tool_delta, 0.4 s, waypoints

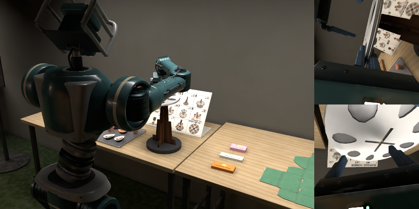R 34 444 1568, 0 84 55, -100 0 0, 110. L -69 500 1497, 47 -2 88, 1 100 1, 10. Base. Camera 1543, 0 32 95, 100 0 0

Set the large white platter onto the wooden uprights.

R500500499500500500500 L566497498504500500490 B500500500
